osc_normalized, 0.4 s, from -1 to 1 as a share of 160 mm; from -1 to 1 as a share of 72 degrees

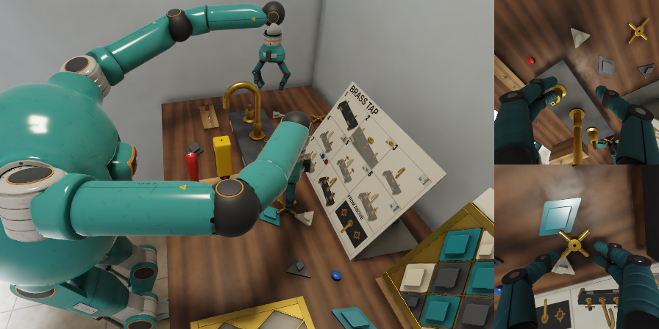R 575 -89 52, 0 0 -100, 31 95 0, 53, tips 0 -35 145, 12 34 147, -12 34 147. L 637 335 179, 0 0 -100, 82 -57 0, 57, tips 0 38 145, 12 -37 146, -12 -36 146. Base. Camera 348 -658 692, 15 74 -65, 98 -21 -2

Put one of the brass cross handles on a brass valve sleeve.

[-0.003, 0.000, -0.055, 0.000, 0.001, -0.008, 0.19, 0.000, 0.000, 0.000, 0.000, -0.010, 0.000, 0.000, -0.010, 0.000, 0.000, 0.000, 0.000, 0.000, 0.000, 0.000, 0.08, 0.000, 0.000, 0.000, 0.000, 0.000, 0.000, 0.000, 0.000, 0.000, 0.000, 0.000, 0.000]
